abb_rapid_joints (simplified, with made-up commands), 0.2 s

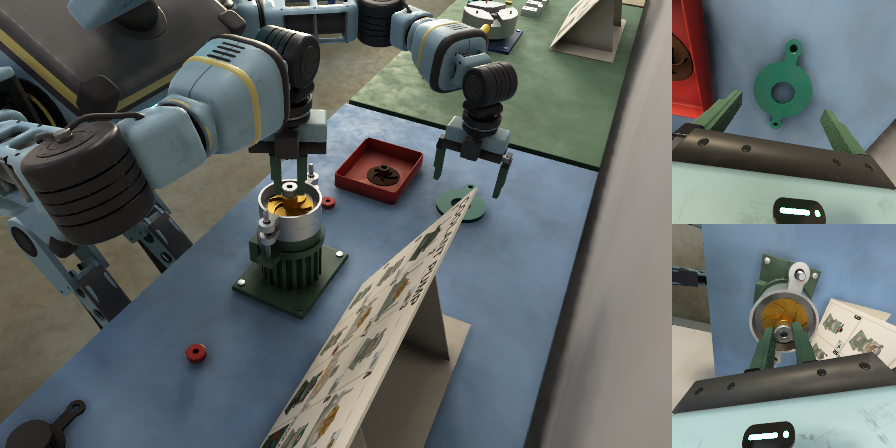R joints 138 19 -88 107 -72 93 -30, 414 -25 192, 0 0 -100, 88 48 0, 25. L joints 124 41 -98 74 95 -86 -57, 615 308 66, -1 0 -100, 100 1 -1, 110. Torso joints 367. Base. Camera 793 -614 707, -34 68 -65, 88 47 3
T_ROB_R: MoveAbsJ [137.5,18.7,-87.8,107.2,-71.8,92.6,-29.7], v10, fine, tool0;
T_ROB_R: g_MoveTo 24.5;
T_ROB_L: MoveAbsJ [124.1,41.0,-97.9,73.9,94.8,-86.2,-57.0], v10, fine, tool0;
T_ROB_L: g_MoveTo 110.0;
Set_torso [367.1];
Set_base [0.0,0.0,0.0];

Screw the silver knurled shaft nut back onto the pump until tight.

T_ROB_R: MoveAbsJ [139.6,18.8,-90.1,107.1,-70.4,90.7,-4.4], v50, fine, tool0;
T_ROB_R: g_MoveTo 0.2;
Set_base [0.0,-0.1,0.0];
